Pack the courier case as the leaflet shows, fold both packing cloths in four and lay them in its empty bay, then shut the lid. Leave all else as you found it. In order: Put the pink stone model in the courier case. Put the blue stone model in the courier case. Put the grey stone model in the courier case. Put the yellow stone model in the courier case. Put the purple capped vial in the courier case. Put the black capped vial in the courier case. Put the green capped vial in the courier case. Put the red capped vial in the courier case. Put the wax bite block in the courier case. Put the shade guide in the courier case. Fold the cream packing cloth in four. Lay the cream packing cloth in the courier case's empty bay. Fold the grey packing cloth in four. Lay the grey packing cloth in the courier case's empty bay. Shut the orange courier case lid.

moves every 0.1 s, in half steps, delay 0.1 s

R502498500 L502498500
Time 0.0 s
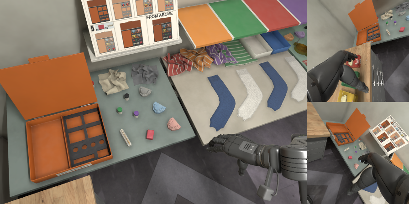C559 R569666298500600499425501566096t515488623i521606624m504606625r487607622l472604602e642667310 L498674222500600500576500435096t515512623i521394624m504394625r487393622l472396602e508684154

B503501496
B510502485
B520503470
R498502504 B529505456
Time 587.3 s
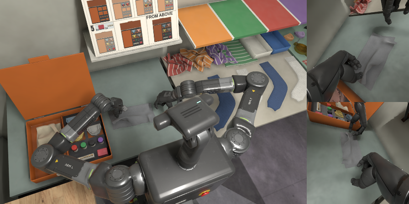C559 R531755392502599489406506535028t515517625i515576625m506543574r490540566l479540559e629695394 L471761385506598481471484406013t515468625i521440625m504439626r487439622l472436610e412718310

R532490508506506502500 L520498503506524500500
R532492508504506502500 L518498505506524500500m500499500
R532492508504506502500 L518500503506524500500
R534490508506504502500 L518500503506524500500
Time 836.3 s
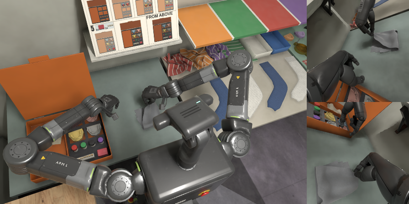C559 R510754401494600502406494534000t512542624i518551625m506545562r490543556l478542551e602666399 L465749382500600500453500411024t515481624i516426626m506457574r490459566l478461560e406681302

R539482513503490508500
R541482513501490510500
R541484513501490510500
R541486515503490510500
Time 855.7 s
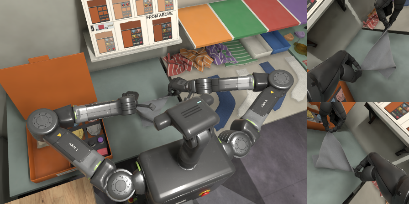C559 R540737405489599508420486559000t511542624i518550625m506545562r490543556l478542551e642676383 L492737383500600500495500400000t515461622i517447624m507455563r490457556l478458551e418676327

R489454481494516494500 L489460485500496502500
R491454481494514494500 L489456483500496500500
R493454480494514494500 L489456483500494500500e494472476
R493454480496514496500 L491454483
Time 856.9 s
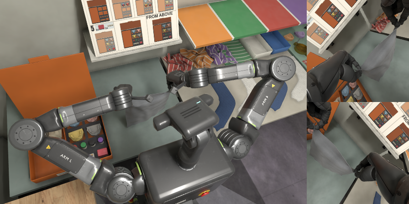C559 R536710394500600500442500581000t511542624i518551625m506545562r490543556l478542551e629653382 L486711375500600500505500400000t515461622i517446624m507455563r490457556l478458551e416662314

R499464492500506500500 L497464492500498502500
R498466494500506500500 L495468492500498502500
R498478496 L496478494500498500500
hold
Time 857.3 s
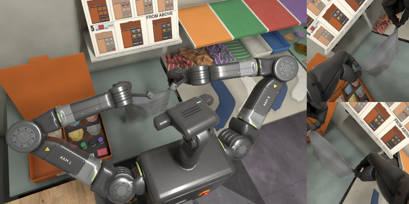C559 R536703392500600499446501584000t511542624i518551625m506545562r490543556l478542551e628650381 L485704374499600500507500400000t515461622i517446624m507455563r490457556l478458551e416660312

hold
hold
hold
hold
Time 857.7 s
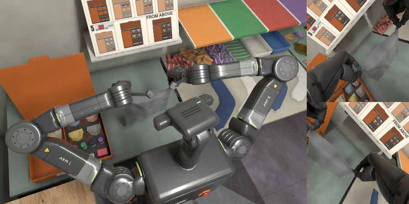C559 R535702392500600500446500584000t511542624i518551625m506545562r490543556l478542551e627649380 L485703374499600500507500400000t515461622i517446624m507455563r490457556l478458551e416659311

hold
hold
hold
hold
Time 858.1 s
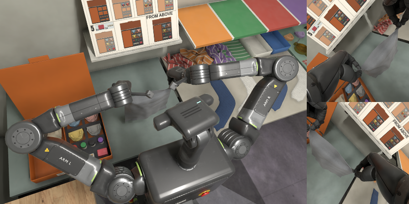C559 R535702392500600500446501584000t511542624i518551625m506545562r490543556l478542551e627649380 L485703374500600500507500400000t515461622i517446624m507455563r490457556l478458551e416659311

hold
hold
hold
hold
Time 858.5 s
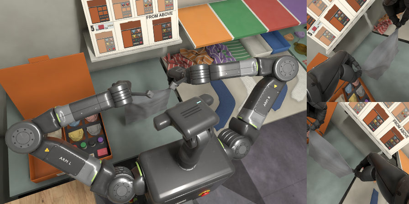C559 R535702392500600500446501584000t511542624i518551625m506545562r490543556l478542551e627650380 L485703374499600500507500400000t515461622i517446624m507455563r490457556l478458551e416659311

hold
hold
hold
hold
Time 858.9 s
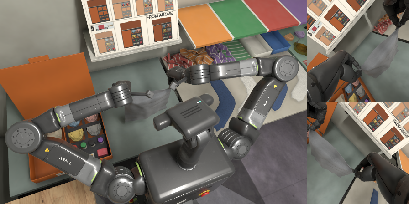C559 R535702392500600500446501584000t511542624i518551625m506545562r490543556l478542551e627650380 L485703374499600500507500400000t515461622i517446624m507455563r490457556l478458551e416659311

hold
hold
hold
hold
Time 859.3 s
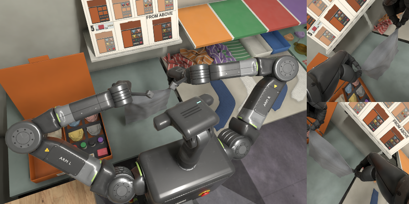C559 R535702392500600500446501584000t511542624i518551625m506545562r490543556l478542551e627650380 L485703374499600500507500400000t515461622i517446624m507455563r490457556l478458551e416659311

hold
hold
hold
hold
R502512496500502498500 L498516498500498500500
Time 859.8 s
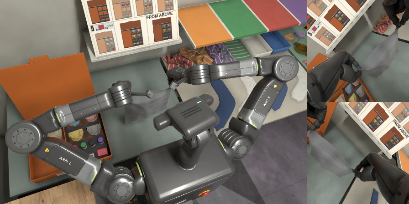C559 R535702392500600500446501584000t511542624i518551625m506545562r490543556l478542551e627650380 L485703374499600500507500400000t515461622i517446624m507455563r490457556l478458551e416659311

R504526496500504500500 L498534496500496500500e498506502
R504534496500506500500 L498542496500494500500
R504532498 L498540496
R502534506e493506508 L498540504500496500500
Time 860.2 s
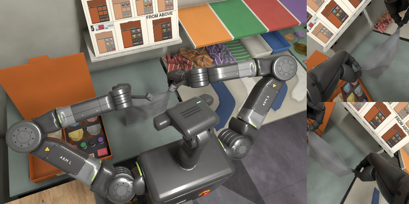C559 R536706392500600499448501585000t511542624i518551625m506545562r490543556l478542551e627650381 L485708373500600500510500400000t515461622i517446624m507455563r490457556l478458551e416661312

R497534516502502500500 L495542514
R493534522 L493542520
R492536526 L491542521
R490538531 L488540527
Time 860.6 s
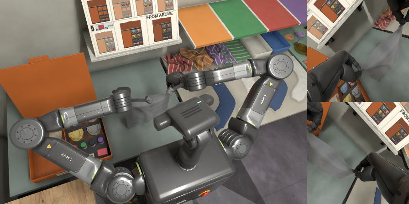C559 R535714395500600500449500586000t511542624i518550625m506545562r490543556l478542551e625652384 L484717376500600500512500401000t515461622i517446624m507455563r490457556l478458551e415665315

R487540537500500500500 L488540535
R485542541 L485540539
R485542543 L485542539e501522516
R485544543 L485542539e503518516
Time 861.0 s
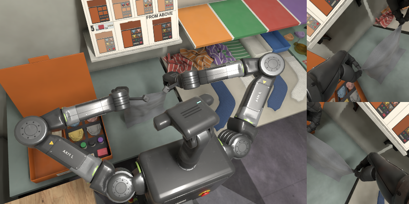C559 R532723402501600500449501586000t511542624i518550625m506545562r490543556l478542551e622657389 L481727383500600500512500401000t515461622i517446624m507455563r490457556l478458551e415671318

R485544541e481520519 L483540539
R485544543 L483542541
R483542545 L483542541
R483542547496500498500 L483540543496500500500
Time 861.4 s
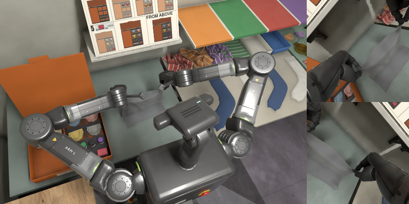C559 R529732412501600499449501586000t511542624i518550625m506545562r490543556l478542551e617662393 L478736392500600500512500401000t515461622i517446624m507455563r490457556l478458551e415675322

R483538549490500497500 L483536545490500497500
R483536551488500495500 L485536545488500495500
R483534547488500495500 L485534543488500495500
R485528537488500497500 L485526537488500495500
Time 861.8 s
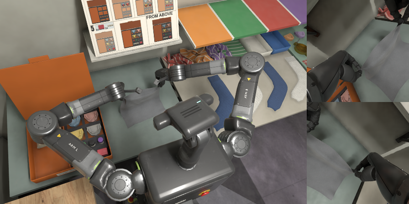C559 R525741422503600493449507586000t511543624i518550625m506545562r490543556l478542551e611667397 L474745401502600494511493401000t515461622i517446624m507455563r490457556l478458551e417680327

R490520527490500497500 L488518529490500495500
R490514523492500497500 L492512524492500497500
R491514521492500497500 L493514522492500497500
R492514524492500497500 L492514524492500497500
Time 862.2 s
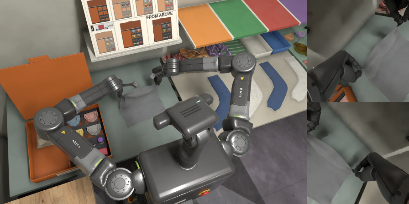C559 R522747429506599485449516585000t511543624i518551625m506545562r490543556l478542551e606671399 L472750408505599485511485402000t515461622i517446624m507455563r490457556l478458551e420683332

R492514524492502497500 L493514522494500498500e513504517
R495508514 L495506512496500498500
L498500502
hold
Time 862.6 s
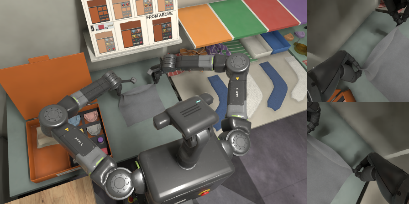C559 R521750433508598480450521584000t511543624i518551625m506545562r490543556l478542551e602674401 L470753412507598480511480403000t515461622i517446624m507455563r490457556l478458551e422684335

hold
hold
R507496486506500502500 L505494484506498502500
R514492473512500503500e519480491 L510490467512498505500
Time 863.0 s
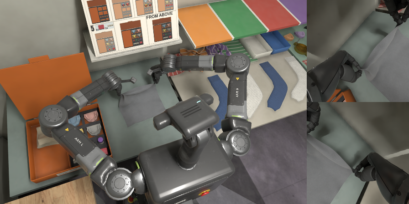C559 R521750433507598480450521584000t511543624i518551625m506545562r490543556l478542551e602674401 L470753412507598481511480403000t515461622i517446624m507455563r490457556l478458551e422684335

R516488463514502505500 L513488457516498507500
R515486463514502505500 L513488457516496507500
R514488467514502505500 L515488461516496505500
R514492469512502503500 L513492463514498505500
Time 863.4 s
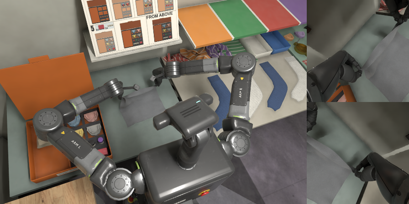C559 R523748427504599489451511586000t511543624i518550625m506545562r490543556l478542551e607670399 L473751405503600491513491401000t515461622i517446624m507455563r490457556l478458551e419683330

R518498465512502503500 L513500463514498505500
R521506461512504503500 L515506461514496505500e495504492
R521510461512504505500 L517508461514496505500
R518510463512504505500 L516506463514498507500
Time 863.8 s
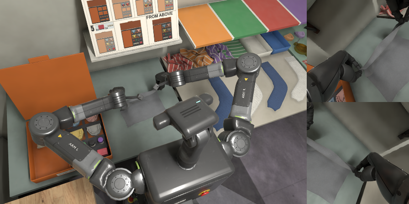C559 R527748420501600499452502588000t511542624i518550625m506545562r490543556l478542551e612670398 L476751398500600502516502401000t515461622i517446624m507455563r490457556l478458551e416683327

R521510461514506505500 L517510461514498507500
R521510461514506503500 L516512463514496505500
R518514465510502503500 L514514467512498503500
R516520469506500502500 L512518471510500503500
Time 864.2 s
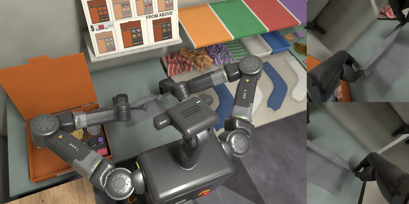C559 R530750413497600508455491589000t511542624i518550625m506545562r490543556l478542551e615673398 L479753390495599512518513402000t515461622i517446624m507455563r490457556l478458551e416687327

R516524471506500502500 L512522473510500505500
R516526469506500502500 L512524475510500505500e505520510
R514526469506500500500 L512522475508500503500
R514524471506500500500 L512522475508500503500
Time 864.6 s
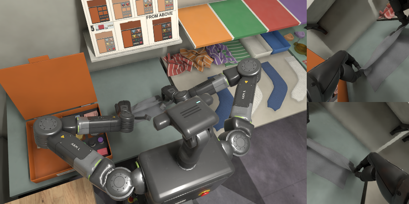C559 R533755406495599513456486589000t511542624i518550625m506545562r490543556l478542551e616678398 L482758385493598520517521404000t515461622i517446624m507455563r490457556l478458551e416692328

R514524475506500500500 L510522477506500502500
R511522481e494520504 L505520480504500502500
R509522485502500500500e490516503 L503520484504500502500
R507522486502500500500 L503518486504500502500
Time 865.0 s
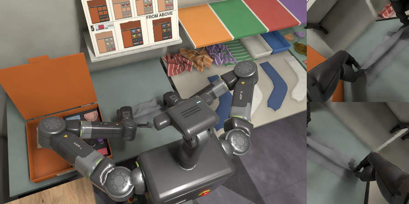C559 R536761401494598517456482588000t511542624i518550625m506545562r490543556l478542551e615683399 L484762381491597524517525405000t515461622i517446624m507455563r490457556l478458551e418697329

R505514490 L503512490
hold
hold
hold
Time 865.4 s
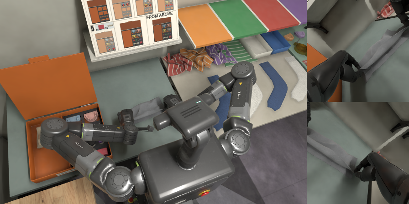C559 R537764400493598518456481588000t511542624i518550625m506545562r490543556l478542551e614686400 L484765379491596526517527405000t516461622i517446624m507455563r490457556l478458551e418700330

R497478510 L493480510496500500500
R491458519498498498500 L487460521494500500500
R488446525496498498500 L486450529492500497500e491448489
R488446527494498498500 L488450529490500497500e493446491
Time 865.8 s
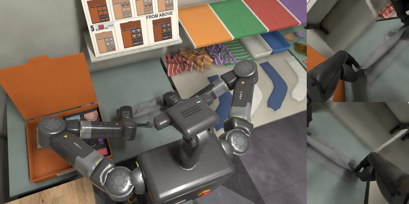C559 R535759402494598517455482588000t511542624i518550625m506545562r490543556l478542551e615682399 L483760382491597523517525405000t516461622i517446624m507455563r490457556l478458551e417697329

R488446527494498498500 L486448529490500497500e493452487
R486446527496498498500 L484446531490500497500e493456485
R486440529 L484442535494500498500e497456488
R486436531498500498500 L484438537496500498500e501458490
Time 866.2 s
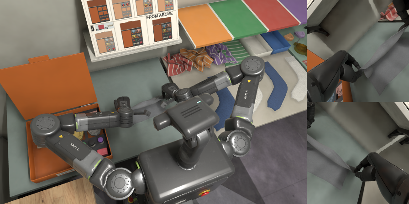C559 R532748408495599513454486588000t511542624i518550625m506545562r490543556l478542551e617673397 L480750389493598517518518403000t516461622i517446624m507455563r490457556l478458551e416687327

R484430533498498498500 L483434539e499456488
R482432531 L484434537496500498500e501464490
R482432533498498500500 L484432537e501466492
R484436531 L482436535498500498500e505468490
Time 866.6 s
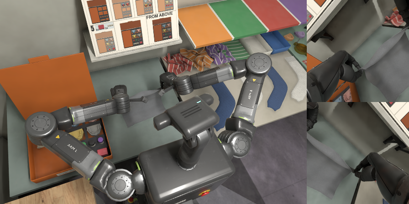C559 R529734415496599512453488587000t511542624i518550625m506545562r490543556l478542551e617665394 L477737397494599514518515403000t516461622i517446624m507455563r490457556l478458551e416678325

R486442525 L486442531498500498500
R489448519 L488450527498500500500
R491454517498500500500 L490456523498500500500
R493452518 L490456523496500500500
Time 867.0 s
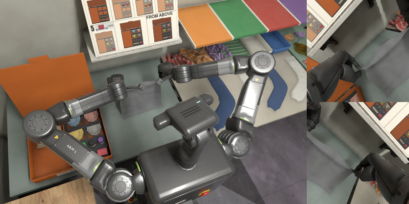C559 R526723420496599511453489587000t511542624i518550625m506545562r490543556l478542551e617660392 L474726403495599512518513402000t516461622i517446624m507455563r490457556l478458551e417673324

R493452518 L490456525
R493454518500500498500e493478491 L490456525498500498500
R495464512e497480492 L495466516
R498472506 L497474508500500500500
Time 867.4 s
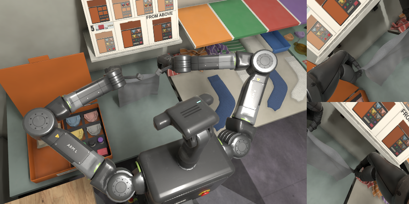C559 R524714424497599510453490588000t511542624i518550625m506545562r490543556l478542551e616656390 L472718409496599510518511402000t516461622i517446624m507455563r490457556l478458551e419669325

R500476502 L498478502
R500478502 L498480502
R500484500 L500486500
hold
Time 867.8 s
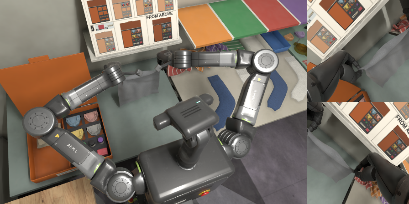C559 R524709425497599510453490588000t511542624i518550625m506545562r490543556l478542551e615654389 L471714410496599510518510402000t516461622i517446624m507455563r490457556l478458551e419668325

hold
hold
hold
hold
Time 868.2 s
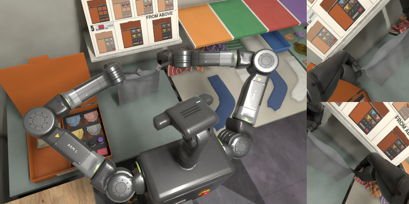C559 R524709425497599510453490588000t511542624i518550625m506545562r490543556l478542551e615654389 L471713410496599510518511402000t516461622i517446624m507455563r490457556l478458551e420667325

hold
R500498498
hold
hold
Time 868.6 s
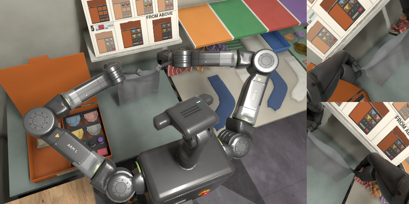C559 R524709425497599510453490588000t511542624i518550625m506545562r490543556l478542551e615654389 L471713410496599510518511402000t516461622i517446624m507455563r490457556l478458551e420667325

hold
hold
R500508502 L498512504
R498518506 L495524510
R497524508 L495532514e503510510
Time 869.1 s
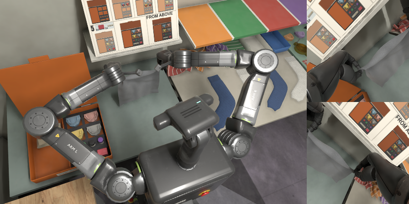C559 R524710426497599510453490588000t511542624i518550625m506545562r490543556l478542551e615654389 L471715410496599510518511402000t516461622i517446624m507455563r490457556l478458551e419668325

R500524502 L497530508
R510532471498500500500 L510534475498500500500
R522538439496500500500 L524540439496500498500
R529540422494500498500e520504495 L529542420494500498500
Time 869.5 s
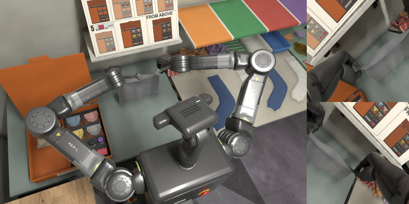C559 R525717423497600509453491588000t511542624i518550625m506545562r490543556l478542551e615656391 L472723409496600509518509402000t516461622i517446624m507455563r490457556l478458551e419670326

R530538418492500497500e518504495 L528540416492500497500
R529544420488500495500e514508499 L526542418490500497500
R529552424486500495500e510508501 L525548422488500495500
R524546441488500495500e504512504 L522542439488500495500
